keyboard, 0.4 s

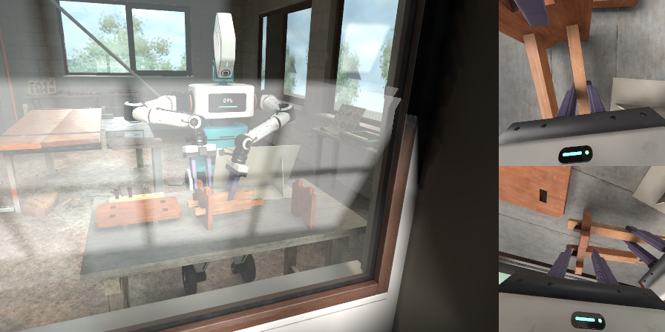R -183 503 1310, 10 97 -24, 88 3 48, 50. L -79 596 1404, -23 97 -12, -45 0 89, 24. Base. Camera 668, 1 30 95, 100 -2 0

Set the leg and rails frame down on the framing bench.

R> d1 f54 s5 L> x24
